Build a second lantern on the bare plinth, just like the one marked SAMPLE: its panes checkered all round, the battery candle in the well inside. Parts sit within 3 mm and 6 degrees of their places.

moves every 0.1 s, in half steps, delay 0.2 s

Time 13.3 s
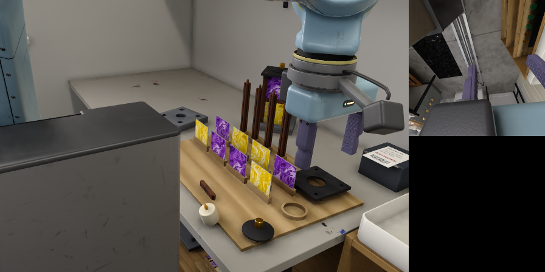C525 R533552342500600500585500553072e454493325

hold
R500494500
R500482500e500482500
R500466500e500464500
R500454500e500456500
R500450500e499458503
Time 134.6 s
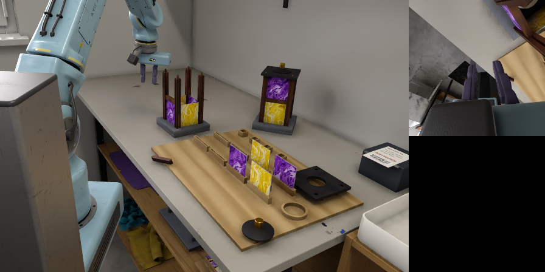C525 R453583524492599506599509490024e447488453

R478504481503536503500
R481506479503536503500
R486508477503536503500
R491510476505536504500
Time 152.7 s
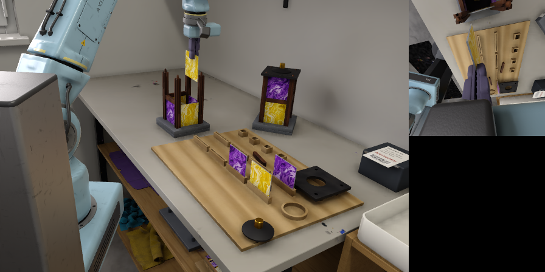C525 R490558518497600506585500552001e458484444

R449504552504498502500
R469520532
R488528512
R499524502
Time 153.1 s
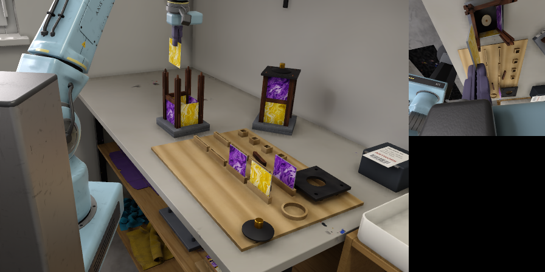C525 R477555530495600507584500554001e455488451

R501514498
hold
hold
R502500501
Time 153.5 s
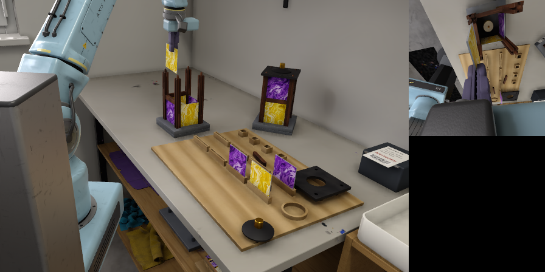C525 R477559531495600508584500553001e455489451

hold
R500502500
R498504499
R497508501500502500500
R497510501
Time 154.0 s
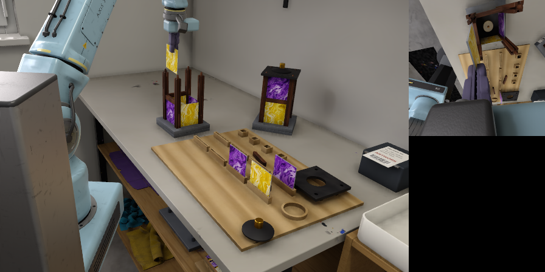C525 R477560531495600508584500553001e455489452

R500512500
R500510500
R500510500
R500508500
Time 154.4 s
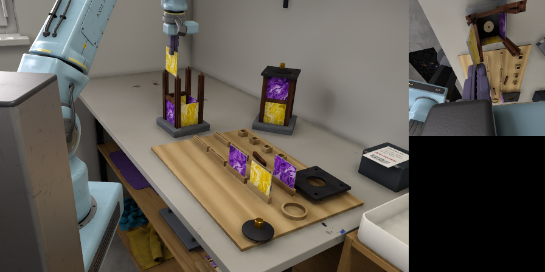C525 R477562531495600508585500553001e455489452

R501506498
R501504498
R500506500
R500508500
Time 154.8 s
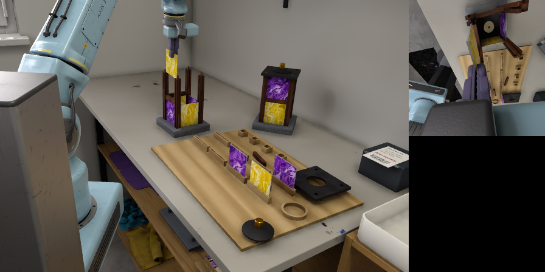C525 R477563531495600508585500553001e455489452

R500508500
hold
hold
hold
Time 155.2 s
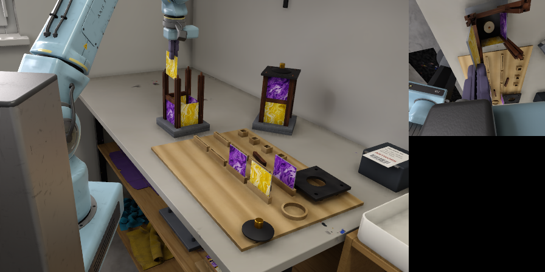C525 R477565531495600508585500553001e456490453

R498510506491500496500
R495522511482500492500
R493546510485500494500
R499562502
R501562498
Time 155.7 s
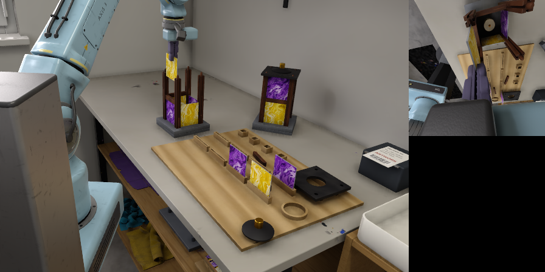C525 R476568533499600500585501553001e454494458

R500552500
R499536502
R500520500
hold
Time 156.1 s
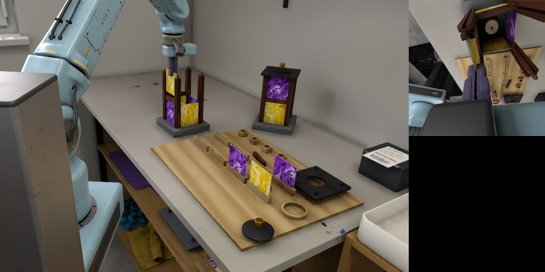C525 R476581532499600499585501553001e455498461

hold
R500502500
hold
R500502500500500500510
hold
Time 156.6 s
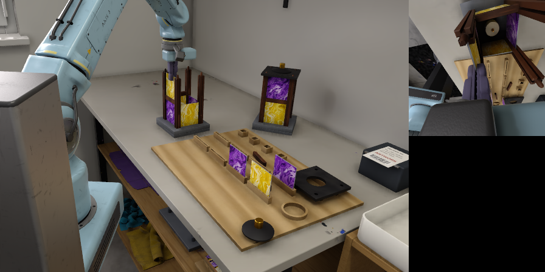C525 R476582532499600499585501553001e456498461

hold
hold
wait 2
R498482499
R499460497
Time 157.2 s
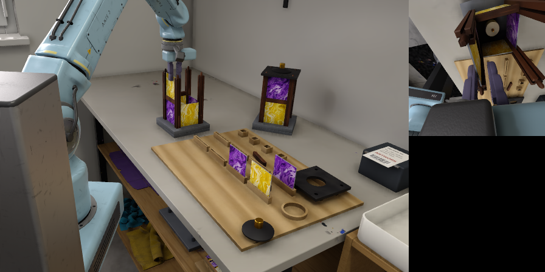C525 R476583532499600499585501553016e456498461

R506438487
R519432476
R542464453
R561506431
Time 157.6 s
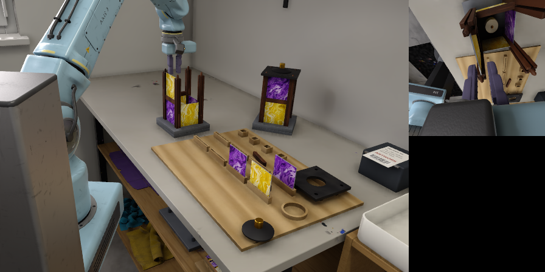C525 R477573531499600499585501553016e455493456

R569526421500502500500
R568528418
R569528417
R569528421
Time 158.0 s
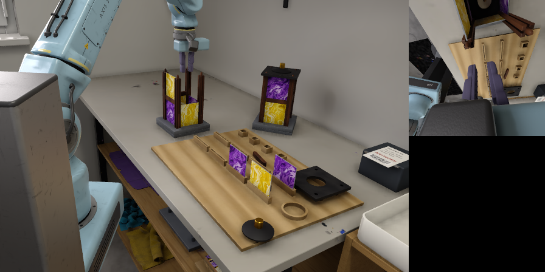C525 R490574515499600500585501552016e461487447

R569528421500502500500
R567528420
R567528420
R569528421
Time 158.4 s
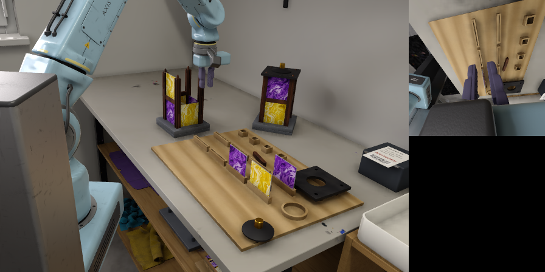C525 R506580498499600500586501551016e468485439

R570528419498502499500
R570528419
R569528421500502500500
R570528419
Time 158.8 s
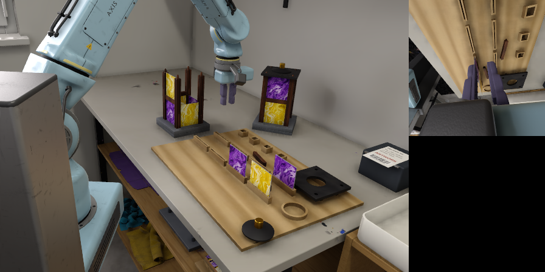C525 R521586480499600499586501550016e477486433

R570528419501502498500
R567528420
R567528420
R569528421
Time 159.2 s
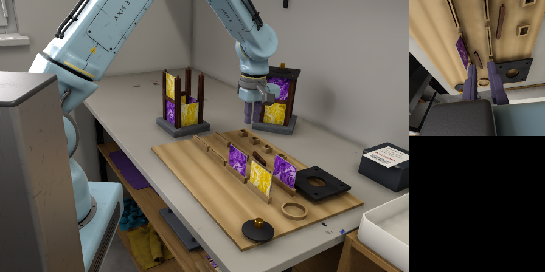C525 R536593462500600500587500549016e487489425

R566528424500502500500
R555528434
R536530457
R517530481
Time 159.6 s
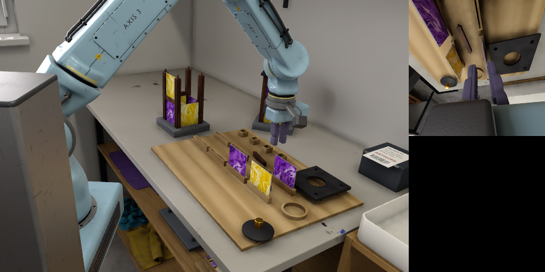C525 R551599445499600500587500548016e497494418

R504518495
hold
hold
hold
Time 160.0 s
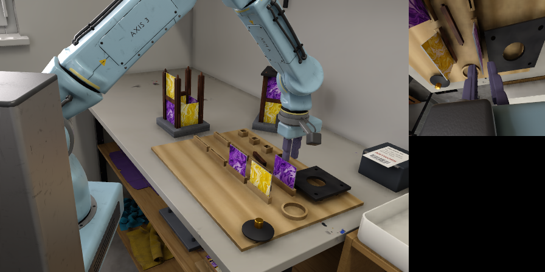C525 R554604441500600500587500548016e500497417

R503512503
R506526502
R506530502
R504522502e507514514
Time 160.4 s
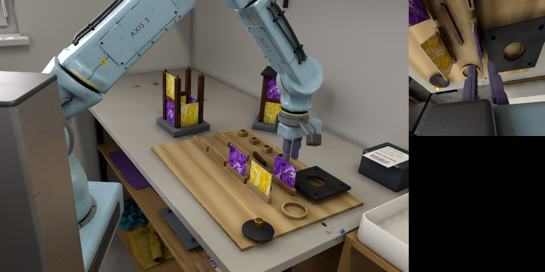C525 R555607441500600500587500548016e501498418

R501512503e502506512
hold
hold
hold
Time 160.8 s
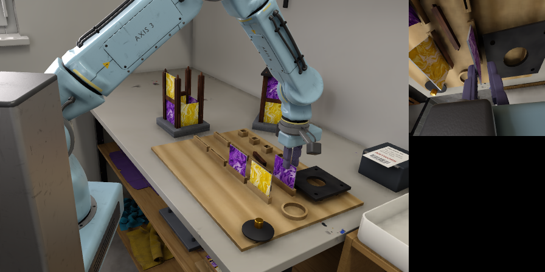C525 R555610442500600500587500548016e503500420

R500500500500500500484
hold
hold
hold
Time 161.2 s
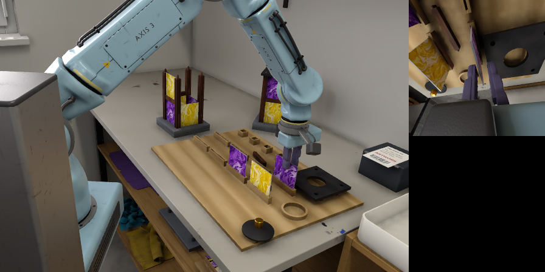C525 R555610442500600500588500548013e503500420

hold
hold
R500496500
R500480500
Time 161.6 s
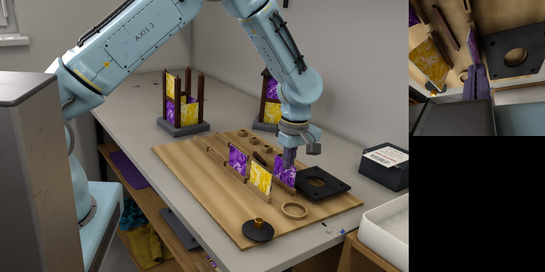C525 R555610442500600500587500548001e503500420

R500460500
R497434503500502500500
R492418509500504500500
R474426535500514500500
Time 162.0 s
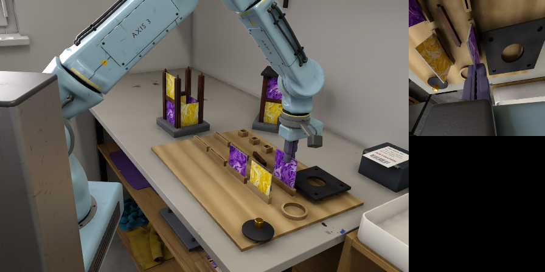C525 R555601442500600500588500548001e499496418

R454442561502526501500
R443454576502530501500
R440458577502532501500
R442460577502532501500
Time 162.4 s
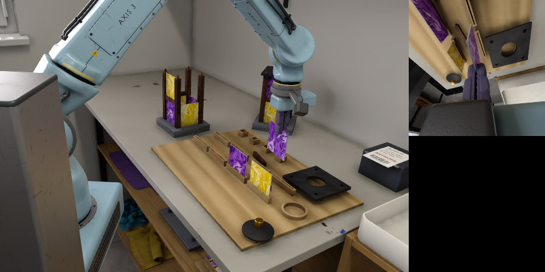C525 R545586455500600501595500530001e488488422

R441458581502532501500
R441458581502532501500
R442460577502532501500
R440460578502534501500
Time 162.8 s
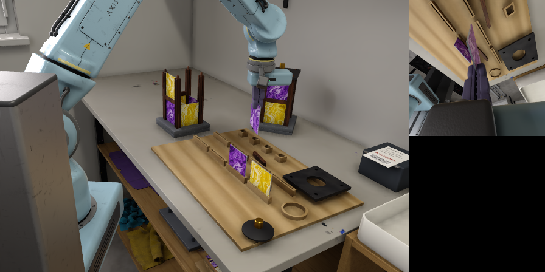C525 R533578471500600502600500509001e476484429

R440460578502532501500
R442462577502532501500
R441460579503532499500
R442460577503532499500
